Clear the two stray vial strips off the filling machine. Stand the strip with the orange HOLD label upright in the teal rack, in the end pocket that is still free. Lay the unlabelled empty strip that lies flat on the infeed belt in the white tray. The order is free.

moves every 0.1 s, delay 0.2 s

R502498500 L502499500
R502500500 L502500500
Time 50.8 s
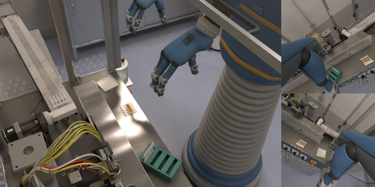C546 R513699570500600500410500457154t526483696i537667699m507668700r478668694e550525588 L535684453500600500590500543154t526517696i537333698m507332700r478331694e617521457

R502505499e497509499 L502505499e495510502
R502512499e498516499 L502512499e496517501
R502520499e498524499 L502521499e496526501
R502527499e496531498 L502528499e494532499
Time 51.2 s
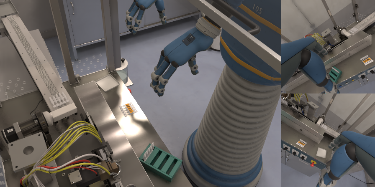C546 R513700570500600500410500457154t526483696i537667699m507668700r478668694e550525588 L535685453500600500590500543154t526517696i537333698m507332700r478331694e617521458

R502532500e492536498 L502532499e492535497
R501531500e493535498 L502531500e492535498
R501529500e495533499 L502529500e494533499
R501526499e497531499 L502527500e495532501
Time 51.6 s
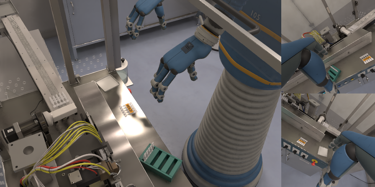C546 R513709570501600500410500457154t526483696i537667699m507668700r478668694e549534587 L535694453500600500590500543154t526517696i537333698m507332700r478331694e617529457

R503526500e497530499 L502527499e495532501
R503525499e498529499 L502526499e496531502
R502525499e498530499 L502526499e496531502
R501526499e498530500 L502526499e496531502
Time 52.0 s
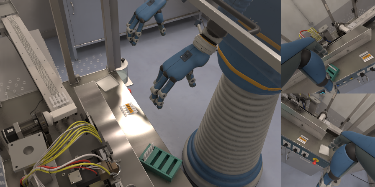C546 R513718570501600500410500457154t526483696i537667699m507668700r478668694e548543587 L535703453500600500590500543154t526517696i537333698m507332700r478331694e616539456

R501527500e497531499 L502527499e496532501
R502527500e497531500 L502527499e495532501
R502526500e498530499 L502527500e496531502
R502526499e498530500 L502526500e496531502
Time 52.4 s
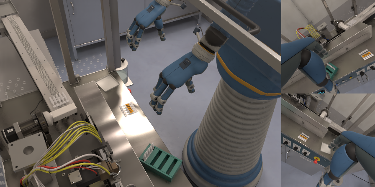C546 R513727570501600500410500457154t526483696i537667699m507668700r478668694e548552587 L535712453500600500590500543154t526517696i537333698m507332700r478331694e616547456

R502525499e500529500 L502525500e497531503
R502521500e504526501 L502522499e500528506
R501515500e504519501 L502515499e500522507
Re503511501 L502508499e499514506
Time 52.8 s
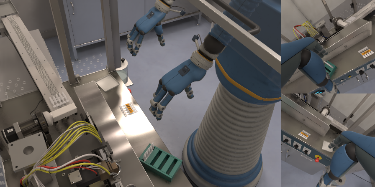C546 R513736570501600500410500457154t526483696i537667699m507668700r478668694e548561587 L535721453500600500590500543154t526517696i537333698m507332700r478331694e616556456

Le497507504
hold
hold
hold
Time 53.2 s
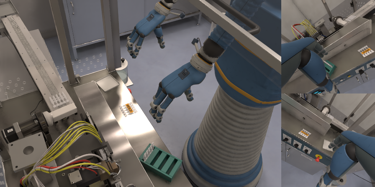C546 R513739570500600500410500457154t526483696i537667699m507668700r478668694e550565588 L535724453500600500590500543154t526517696i537333698m507332700r478331694e617561458

Ri499500500m500496500
Ri496500500m500469496r500480502
Ri493500499m501425472r500439490
Ri492500499m503415436r502405449
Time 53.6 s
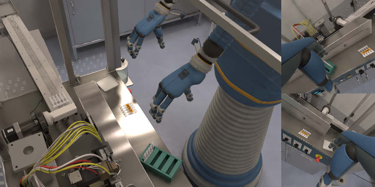C546 R513739570500600500410500457154t526483696i536667698m507664699r478667694e550565588 L535724453500600500590500543154t526517696i537333698m507332700r478331694e617561458

Ri494501499m503445431r504425422
Rm502481455r503467435
Ri499500500
Rm501500495r501499490
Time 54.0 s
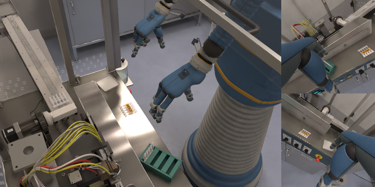C546 R513739570501600500410500457111t526482696i527668697m510571629r481565628e550565587 L535724453500600500590500543154t526517696i537333698m507332700r478331694e617561458

Rt500501501i500498501r500501493
R499498497t500503501i500497501m500500498r500501495
R494497493501499501500t500502500i500499500m500499500
R484496486502498502500t500505502i500498501
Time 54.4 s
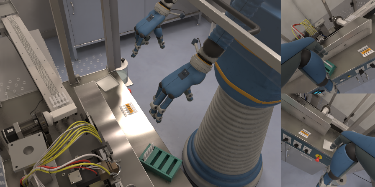C546 R513739570500600500410500457109t527483696i527666698m511570620r482564608e550565587 L535724453500600500590500543154t526517696i537333698m507332700r478331694e617561458

R473494479503497502500t500512503i500491503m500500497r500501497
R459493471504496503500t500507501i500495501m500501500r500501500
R449492464505496503500t500504501r500500501
R442491459505495504500t500509501i500491502m500500498r500500498
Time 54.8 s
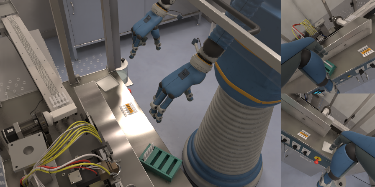C546 R507738566499600502410500455095t527492699i527657701m511570618r482565605e551565584 L535724453500600500590500543154t526517696i537333698m507332700r478331694e617561458

R440489457505495505500t499501499i499498499m500500501r500499501
R439487458505495506500t500506499i500493499
R439487459505494506500t500505498i500496498m500500502r500500502
R440488460504494507500t500509499i500491499 L502498500
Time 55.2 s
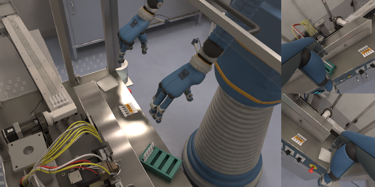C546 R488736554497600508413502451086t526498699i527651701m511570619r482564606e552566575 L535724453500600500590500543154t526517696i537333698m507332700r478331694e617561458

R441490460504494506500t500501500i500499500
R442492460504495507500t500510501i500489501m500500497r500500497
R442492458504495506500t500505500i500495500m499500500r499500500
R444494457504495506500t500510499i500492499m500500501r500500501
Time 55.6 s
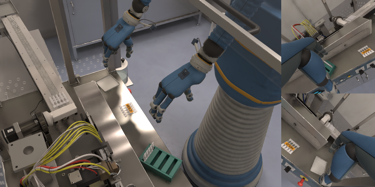C546 R468734542493599514416501445076t527505698i527644700m511570620r482565607e550570567 L535724453500600500590500543154t526517696i537333698m507332700r478331694e617561458

R445494455503496506500t500506500i500495500m500500499r500500499
R447496453502496506500t500499500i500499500m500500499r500500499
R448497451502497506500t500503500i500496500m500499500r500500501
R448499449502497505500t500512499i500488499m500500497r500500498
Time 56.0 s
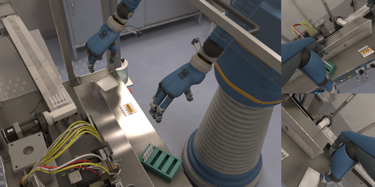C546 R447732527488597519419502441061t527515698i527633700m510570618r481565605e544580559 L535724453500600500590500543154t526517696i537333698m507332700r478331694e617561458

R447500447501497505500t499500500i499500500m500500501r500500501
R447499446501496505500t500497500
R447498447501496506500i500507500
R448497449501497506500
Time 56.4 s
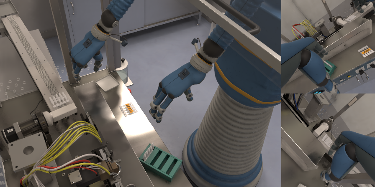C546 R431733513486597522421503439055t526519698i526629700m510570618r481565605e539589555 L535724453500600500590500543154t526517696i537333698m507332700r478331694e618561458

R450497452501497506500
R453498457
R458501464499498505500
R463504472
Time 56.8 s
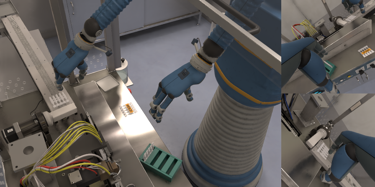C546 R414732497484596525423503437059t527516698i527633700m510570619r481565606e532606550 L535724453500600500590500543154t526517696i537333698m507332700r478331694e618561458

R470505480
R479504487
R488502494
hold
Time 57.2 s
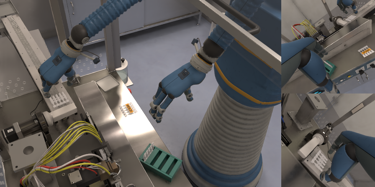C546 R402734488483595525423503436059t527516698i527633700m510570619r481565606e526628548 L535724453500600500590500543154t526517696i537333698m507332700r478331694e618561458

hold
hold
hold
hold
